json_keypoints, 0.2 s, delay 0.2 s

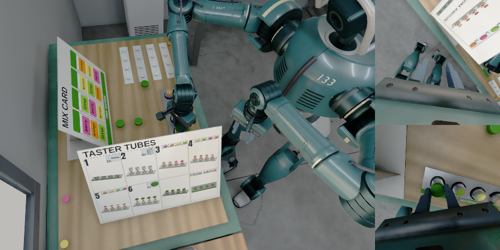R 420 -172 65, 1 0 -100, 19 -98 0, 32. L 323 30 244, 0 0 -100, 31 -95 0, 42. Base. Camera 721 231 945, -32 -39 -86, -85 52 9
{"right": {"points": [419.6, -172.6, 185.1, 415.7, -146.8, 65.1, 425.3, -197.4, 65.0]}, "left": {"points": [322.8, 29.9, 363.8, 333.0, 0.7, 243.8, 313.8, 59.1, 243.7]}, "base": [0.0, 0.0, 0.000]}

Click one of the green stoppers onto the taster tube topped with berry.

{"right": {"points": [418.8, -172.4, 185.2, 413.3, -139.3, 65.3, 425.7, -204.6, 65.1]}, "left": {"points": [324.2, 29.4, 363.6, 334.2, 0.3, 243.6, 315.0, 58.7, 243.6]}}
